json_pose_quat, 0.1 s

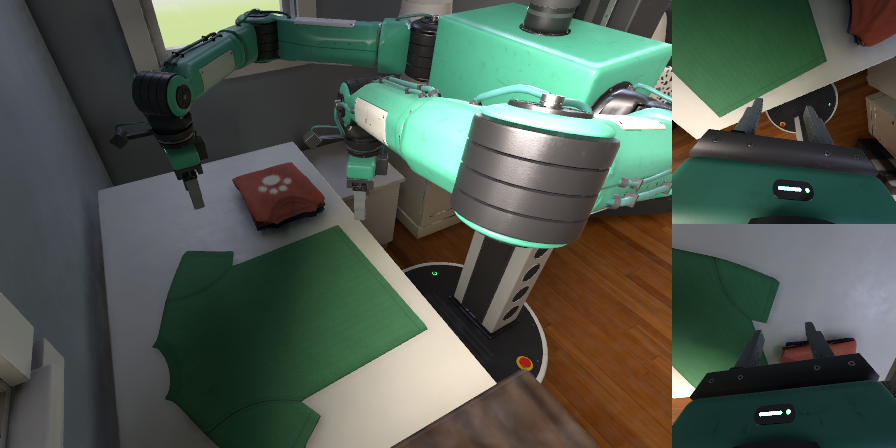R 652 -254 148, 0 0 -100, -1 -100 0, 61. L 372 -56 149, -1 1 -100, -62 -78 0, 61. Base. Camera 711 434 628, -37 -64 -67, -87 50 0
{"right": {"position": [0.652, -0.254, 0.148], "rotation": [0.002, -1.000, 0.006, 0.002], "gripper": 0.061}, "left": {"position": [0.372, -0.056, 0.149], "rotation": [0.005, -0.944, 0.329, 0.007], "gripper": 0.061}, "base": [0.000, 0.000, 0.000]}

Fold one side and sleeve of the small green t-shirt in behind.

{"right": {"position": [0.669, -0.245, 0.125], "rotation": [0.002, -1.000, -0.020, 0.002], "gripper": 0.055}, "left": {"position": [0.376, -0.086, 0.126], "rotation": [0.000, -0.940, 0.341, 0.004], "gripper": 0.055}}
